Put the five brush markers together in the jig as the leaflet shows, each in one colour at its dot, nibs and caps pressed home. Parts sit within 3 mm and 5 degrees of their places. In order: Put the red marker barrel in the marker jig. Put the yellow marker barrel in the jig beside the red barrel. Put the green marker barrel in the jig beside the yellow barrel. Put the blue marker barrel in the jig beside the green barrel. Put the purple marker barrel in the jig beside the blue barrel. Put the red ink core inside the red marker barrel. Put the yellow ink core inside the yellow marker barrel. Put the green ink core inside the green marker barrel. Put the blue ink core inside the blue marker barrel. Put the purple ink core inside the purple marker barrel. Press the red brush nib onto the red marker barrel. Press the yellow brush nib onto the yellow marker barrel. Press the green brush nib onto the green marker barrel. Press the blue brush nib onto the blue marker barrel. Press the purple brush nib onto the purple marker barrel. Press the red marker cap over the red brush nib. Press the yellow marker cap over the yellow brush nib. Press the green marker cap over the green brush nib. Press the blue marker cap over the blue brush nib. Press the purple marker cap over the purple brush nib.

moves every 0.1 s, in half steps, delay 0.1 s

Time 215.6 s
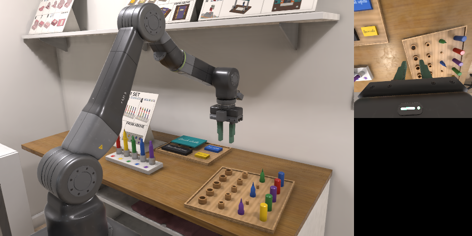C516 R541596501500600500579500438034e474492456

R585526455
R577532459
R561540467
R546546475
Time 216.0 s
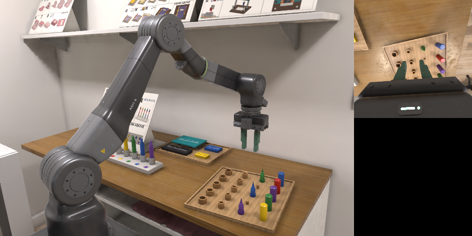C516 R560602491500600500579500438034e487500455

R531550484
R520554489
R510556494
R503554497
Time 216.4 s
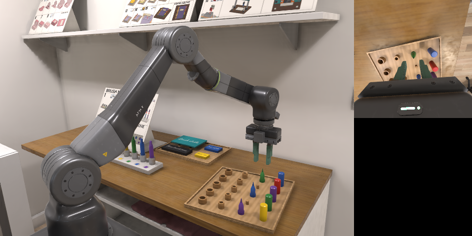C516 R568613487500600500579500438034e495507456

R498544499500500500500
R498530501
R498514501
hold
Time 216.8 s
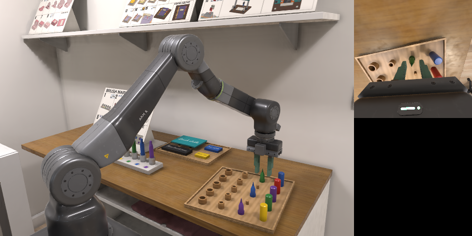C516 R569624487500600500579500438034e498512458

hold
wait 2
R496498501
R495498503
hold
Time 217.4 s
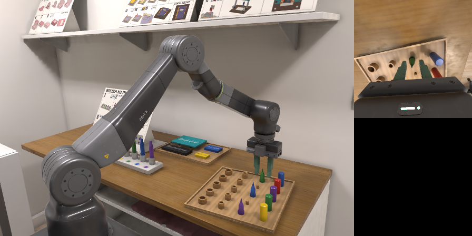C516 R569624487500600500579500438034e498512458

hold
hold
R498504499
R498510499
R498514499
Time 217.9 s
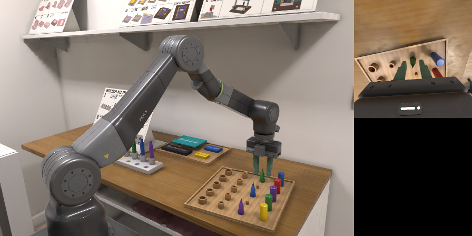C516 R569625488500600500579500438034e498513458

R499514502
R499510502
R498506499
hold
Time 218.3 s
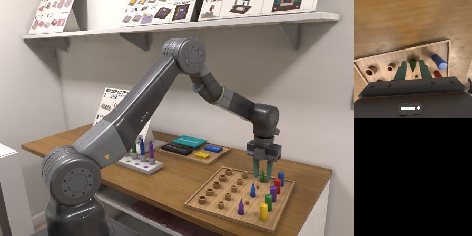C516 R569628488500600500579500438034e499514459

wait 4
R498498499500500500466
hold
hold
hold
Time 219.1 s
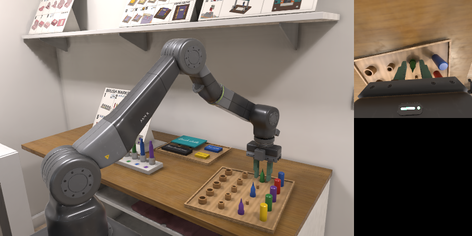C516 R569628488500600500579500438028e499515459

hold
hold
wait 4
R498486499
R498472499
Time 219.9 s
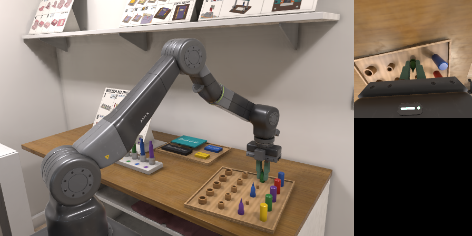C516 R569628488500600500579500438014e500515459

R496458501
R493448502
R486434505
R479424507
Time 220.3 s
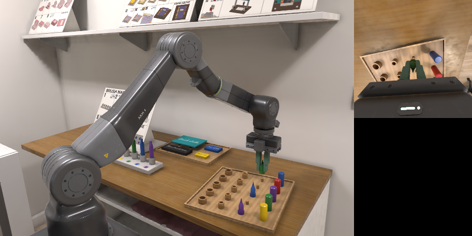C516 R568618488500600500579500438014e497510458

R470422512
R460428516
R448438523
R438448529
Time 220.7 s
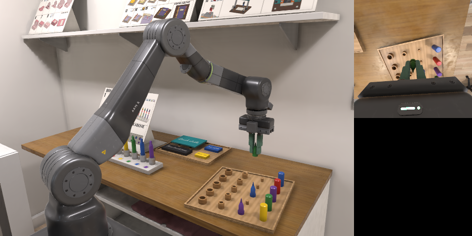C516 R561602491500600500579500438014e488501455

R425456533
R413462537
R406470541
R401480544
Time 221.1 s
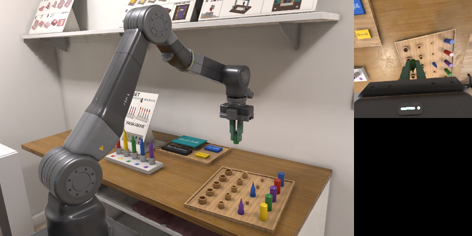C516 R544593499500600500579500438014e476493454

R398486547
R398490547
R399494545
R399496543
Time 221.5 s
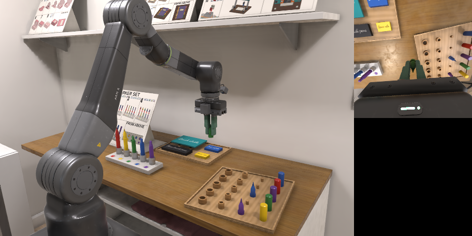C516 R522591510500600500579500438014e463487455

R399494543
R399492545
R399494543
R402496542
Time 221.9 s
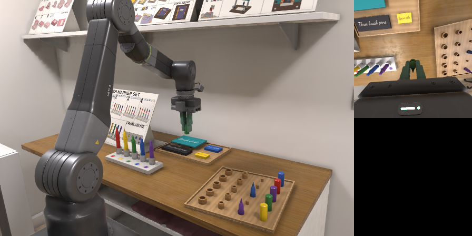C516 R500590520500600500579500438014e452484456

R402494542
R402494542
R402496542
R402498542
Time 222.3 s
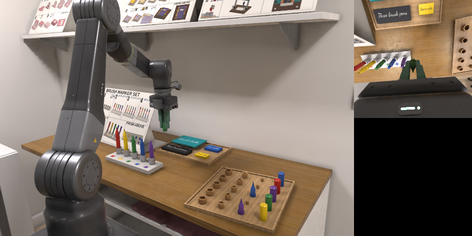C516 R478589529500600500579499438014e442483458

R402498540
R407500539
R418502534
R432506529
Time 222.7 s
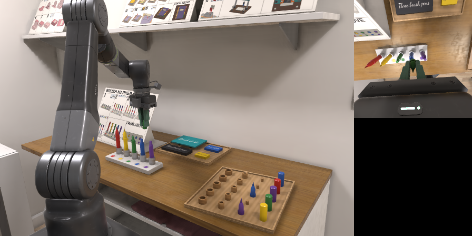C516 R457589539500600499579499438014e434484462

R446512523
R460518516
R477520510
R489518503
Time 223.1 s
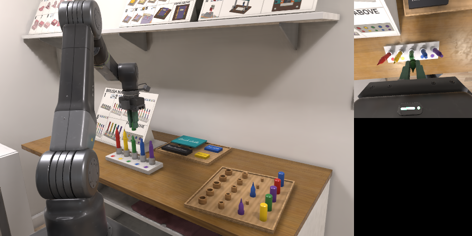C516 R446592544500600500579500438014e429486466

R496510499
R501502498
hold
hold
R501498496
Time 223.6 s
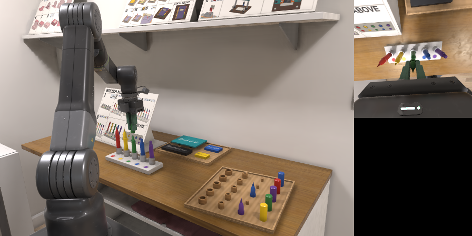C516 R445595544500600500579500438014e428487467

hold
R502498494
R504498495
R504498495
R501498496
hold
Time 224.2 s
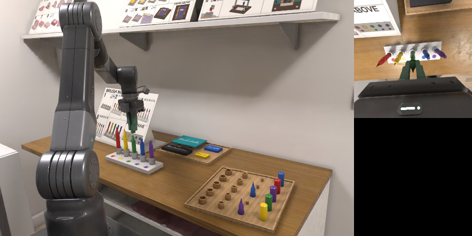C516 R445595544500600500579500438014e428487467

hold
R499502498
R497508497
R495510496
R497508495
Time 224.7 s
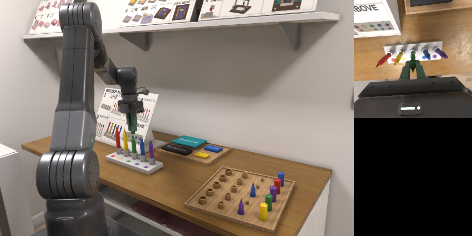C516 R445596544500600500579500438014e428487468

R499506496
R501504498
R501502498
hold
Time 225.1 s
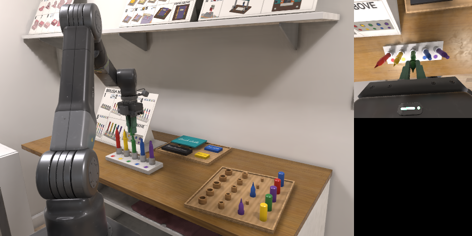C516 R444598544500600500579500438014e428488468

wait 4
R501502496
R503504497
R503502497
R501502496
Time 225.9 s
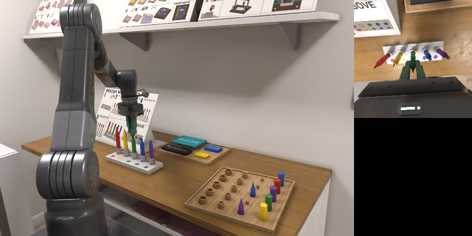C516 R445598544500600500579500438014e428488469

R499504496
R499504496
R501504496
R501504496
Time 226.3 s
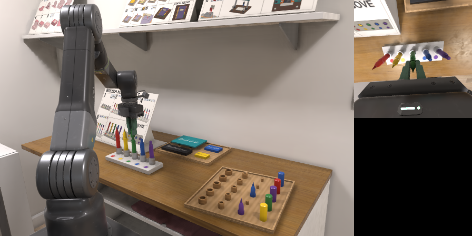C516 R445599543500600500579500438014e428488469

R501506498
R499508498
R499506498
R501506498
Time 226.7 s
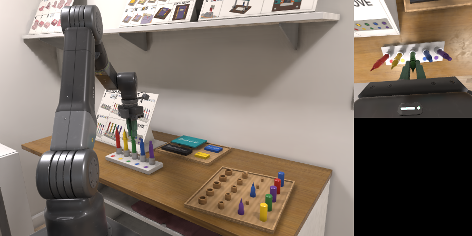C516 R445601543500600500579500438014e428489470

R501506498
R501504498
R501502498
R501502496
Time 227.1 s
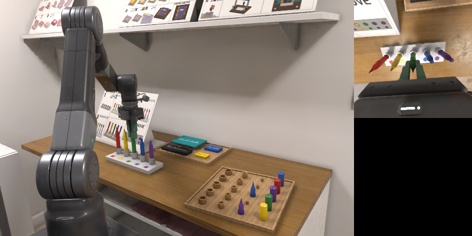C516 R445603544500600500579500438014e428490471

R501502496
R501502496
R501502498
hold
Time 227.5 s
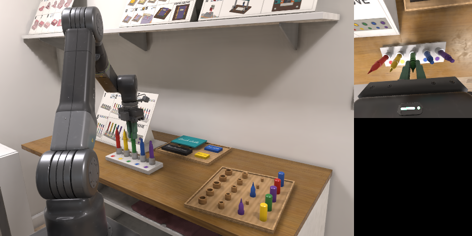C516 R445604543500600500579500438014e428490471

R501500498
R499502496
R501504496
hold
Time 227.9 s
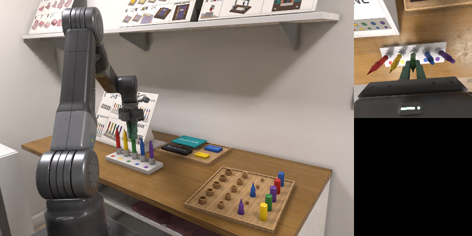C516 R445604544500600500579500438014e428490472

R501502498
hold
R499502496
R501504496
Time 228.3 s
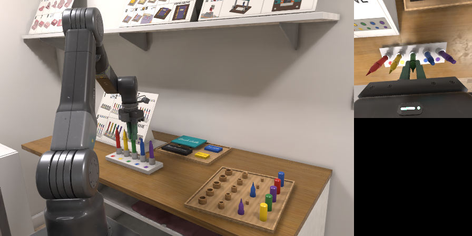C516 R445605544500600500579500438014e428490472

R501506498
hold
R499506496
R499508496
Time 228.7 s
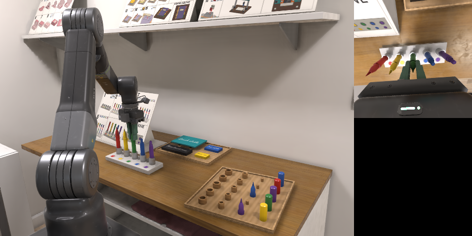C516 R445605544500600500579500438014e428491472

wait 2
R501504496
R501502496
R499500496
R499496496
R499494496
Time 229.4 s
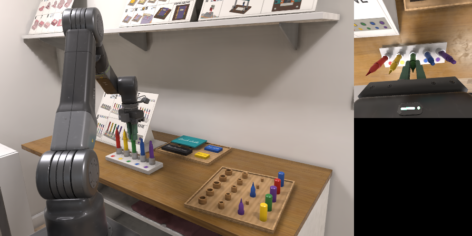C516 R445605544500600500579500438014e428490472

R499492496
hold
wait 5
R499500498
R499502498
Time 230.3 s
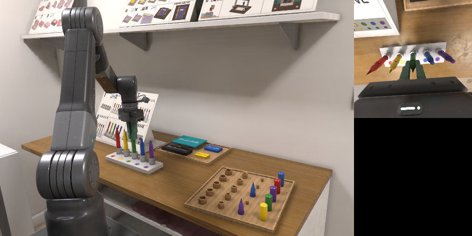C516 R445604543500600500579500438014e428490471

hold
R499502496
R499502496
R499502496
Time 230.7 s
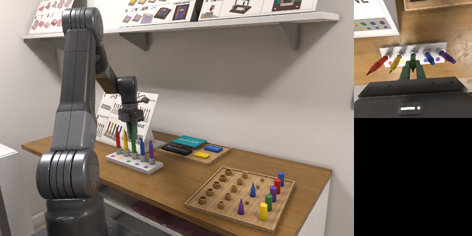C516 R445605544500600500579500438014e428490472

R501498498500500500500
hold
R499498496
hold
hold
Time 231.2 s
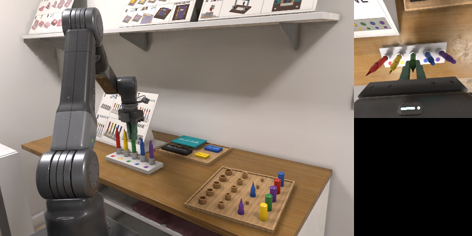C516 R445605544501600500579500438014e428490472

hold
R499498498499500502517
hold
hold
hold
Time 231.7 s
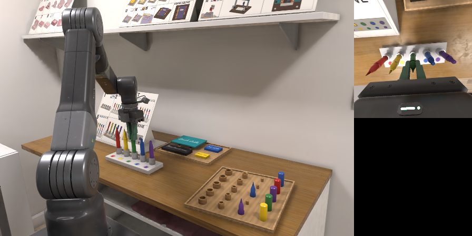C516 R445605544500600500579500438014e428490472

hold
R501498496
hold
hold
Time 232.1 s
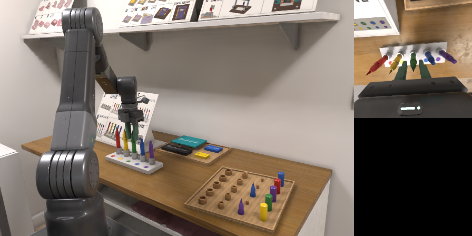C516 R444605544500600500579500438031e428490472

R501496498
R501486496
R503474497
R503458497500500500500
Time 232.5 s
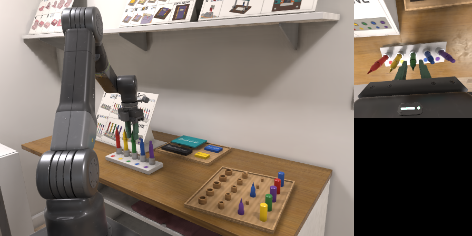C516 R445603543500600500579500438031e428490471

R501448496
R502448499
R505456497
R511466489
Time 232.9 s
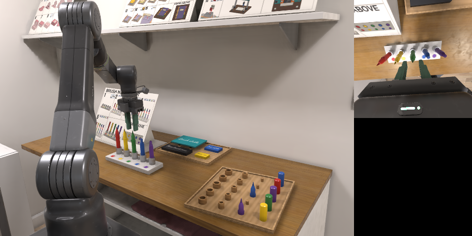C516 R445593543500600500579500438031e428487467

R522474481
R537480471
R548484459
R564490449
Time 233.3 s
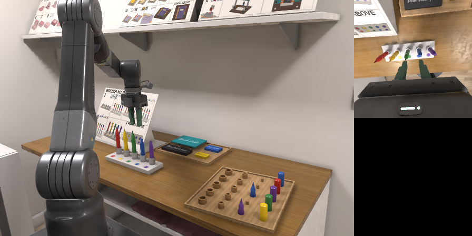C516 R451588539500600500579500438031e430484462

R575496444
R583504438
R589508433498500499503
R589508433
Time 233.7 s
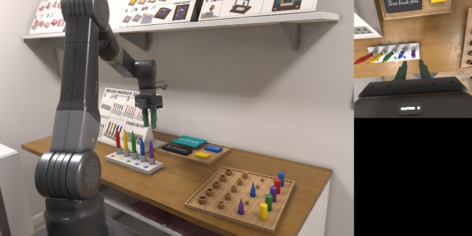C516 R468588526499600500579500438031e436481455

R587508432
R587510432501500498500
R589510433
R588508435
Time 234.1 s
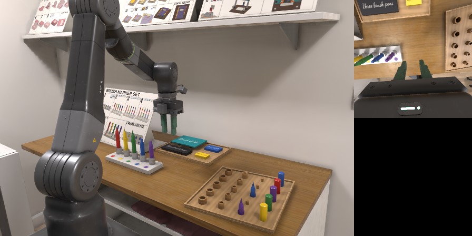C516 R488590512500600500579500438034e444479450

R586508436
R584508434
R585508432
R586508434
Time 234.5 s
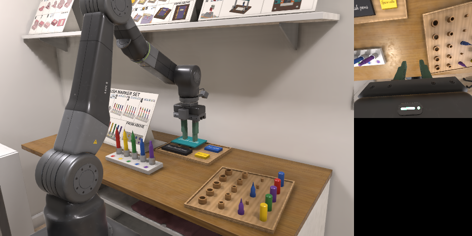C516 R507593498500600500579500438034e452480446

R588508437
R588508437
R586508434
R586514434
